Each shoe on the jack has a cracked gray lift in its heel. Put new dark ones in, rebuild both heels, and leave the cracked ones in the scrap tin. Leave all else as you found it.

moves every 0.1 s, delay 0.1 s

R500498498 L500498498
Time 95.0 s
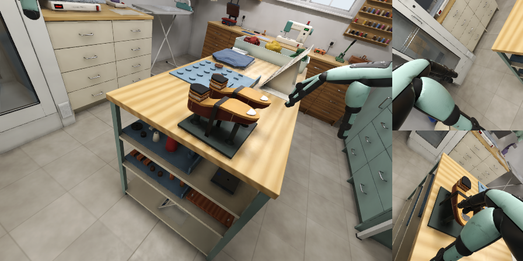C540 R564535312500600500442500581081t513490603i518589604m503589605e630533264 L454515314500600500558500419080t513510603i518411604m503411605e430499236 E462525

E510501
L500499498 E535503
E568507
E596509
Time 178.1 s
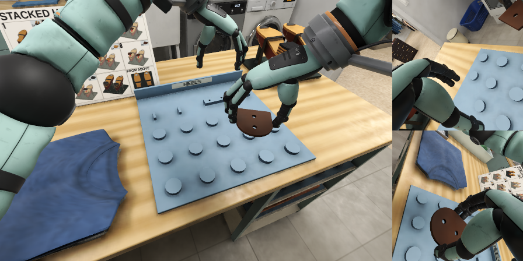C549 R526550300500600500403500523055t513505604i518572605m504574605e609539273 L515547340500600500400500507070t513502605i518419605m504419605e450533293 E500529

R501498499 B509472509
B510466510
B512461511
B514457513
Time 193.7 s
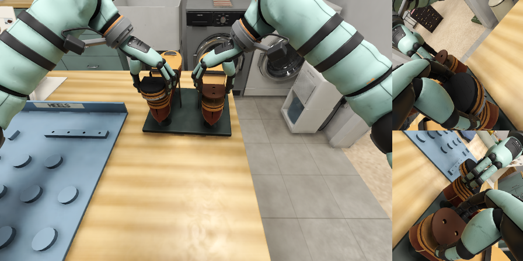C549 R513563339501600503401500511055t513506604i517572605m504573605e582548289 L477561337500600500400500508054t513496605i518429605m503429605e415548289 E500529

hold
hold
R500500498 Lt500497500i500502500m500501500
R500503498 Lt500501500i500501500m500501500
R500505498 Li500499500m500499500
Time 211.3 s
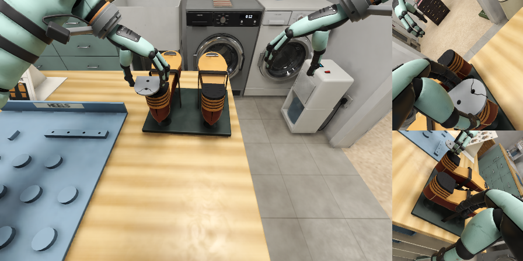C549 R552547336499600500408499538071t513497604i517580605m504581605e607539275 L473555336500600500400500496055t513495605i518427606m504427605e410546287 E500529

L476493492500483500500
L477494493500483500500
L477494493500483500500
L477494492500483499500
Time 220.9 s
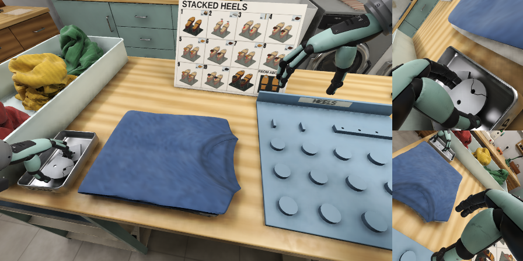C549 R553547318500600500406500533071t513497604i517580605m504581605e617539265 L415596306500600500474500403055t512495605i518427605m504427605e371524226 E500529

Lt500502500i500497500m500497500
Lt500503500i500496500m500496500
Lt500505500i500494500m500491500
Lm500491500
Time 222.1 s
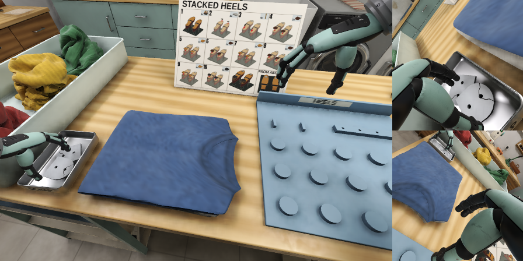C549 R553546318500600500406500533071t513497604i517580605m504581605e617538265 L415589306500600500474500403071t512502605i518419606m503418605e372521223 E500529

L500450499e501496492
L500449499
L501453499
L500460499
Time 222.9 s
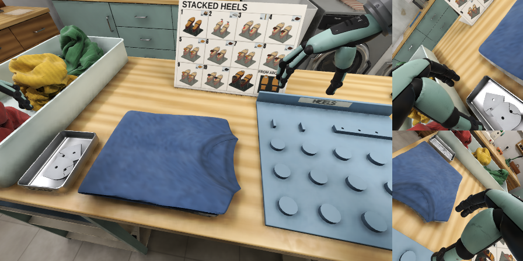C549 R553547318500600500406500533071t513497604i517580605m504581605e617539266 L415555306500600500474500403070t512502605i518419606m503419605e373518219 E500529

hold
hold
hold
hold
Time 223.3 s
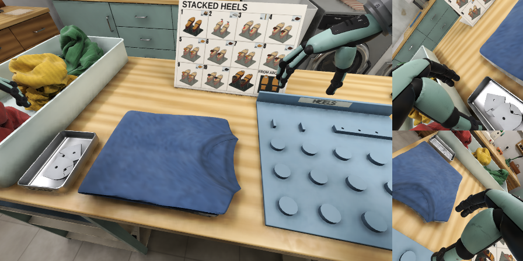C549 R553547318500600500406500533071t513497604i517580605m504581605e617539265 L415554306500600500474500403070t512502605i518419606m503419605e373518219 E500529

hold
hold
hold
hold
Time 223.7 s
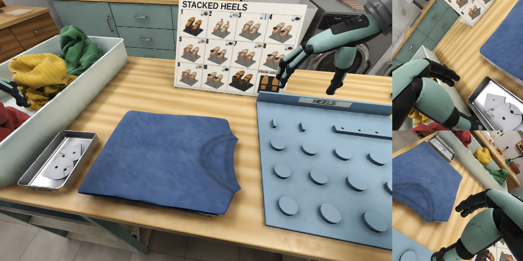C549 R553547318500600500406500533071t513497604i517580605m504581605e617539266 L415554306500600500474500403070t512502605i518419606m503419605e373518219 E500529

done
